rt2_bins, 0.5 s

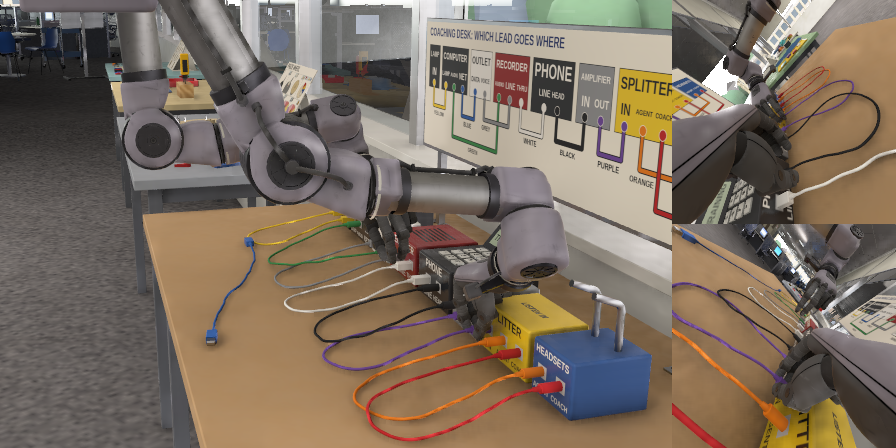R 487 -108 841, 14 26 -96, -19 95 23, 6, tips 17 39 123, 22 60 125, 5 59 125, -12 42 56, -28 40 51. L 419 106 893, 23 -18 -96, -18 96 -22, 29, tips 15 -25 125, 22 -69 125, 5 -69 125, -11 -40 66, -27 -38 60. Base. Camera 46 -1149 1291, 21 94 -26, 98 -22 0

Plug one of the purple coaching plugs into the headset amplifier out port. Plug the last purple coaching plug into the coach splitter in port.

0 128 125 130 128 128 128 255 128 128 128 128 128 128 128 128 128 128 128 128 128 128 128 128 128 128 128 128 128 178 128 128 128 128 128 128 128 128 128 128 128 128 128 128 128 128 128 128
